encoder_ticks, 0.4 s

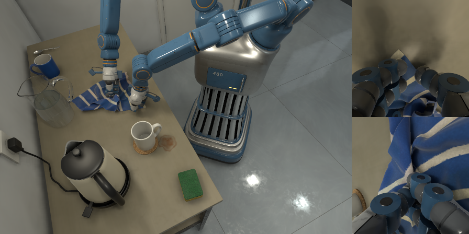R joints 64 38 21 107 60 11 43, 455 -460 835, 60 14 -79, -72 -34 -61, 0, tips 0 -1 114, 17 5 118, -19 5 118. L joints -35 91 23 45 139 -52 62, 471 -325 825, 9 -23 -97, 100 1 8, 9, tips 0 17 116, 14 -13 116, -15 -16 118. Torso joints 166. Camera 951 52 1584, -51 -22 -83, -33 94 -4
2777,2486,2286,3261,2726,2171,2536,0,0,-1,114,17,5,118,-19,5,118,1651,3078,2307,2555,3633,1453,2749,9,0,17,116,14,-13,116,-15,-16,118,166

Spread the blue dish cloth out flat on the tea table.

2775,2486,2284,3260,2725,2172,2538,0,0,3,111,15,0,116,-15,0,115,1674,3020,2287,2695,3614,1521,2800,11,0,17,116,16,-17,119,-15,-15,117,166
